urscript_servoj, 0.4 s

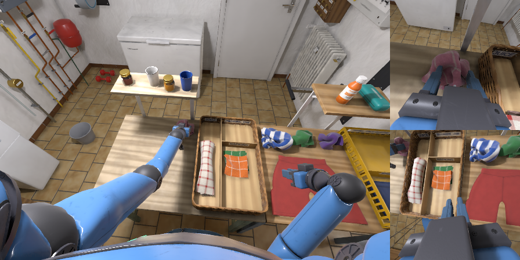R joints 38 -9 138 28 -109 -38, 388 -328 285, 50 18 -85, 27 -96 -5, 13. L joints -8 28 39 -9 -17 11, 729 135 63, 76 -6 -64, -7 -100 0, 60. Torso joints 802. Base. Head 6 54. Camera 103 7 918, 58 6 -81, 10 -99 0
servoj([0.6560, -0.1584, 2.4162, 0.4870, -1.8949, -0.6687]) # right
rq_move(219) # right
servoj([-0.1398, 0.4940, 0.6801, -0.1650, -0.3053, 0.2004]) # left
rq_move(94) # left
set_torso([0.802])
set_base([0.000, 0.000, 0.0000])
set_head([0.1003, 0.9460])

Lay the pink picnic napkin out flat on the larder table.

servoj([-0.1409, 0.5342, 0.5949, -0.1953, -0.2623, 0.2319]) # left
set_base([0.000, 0.000, -0.0002])
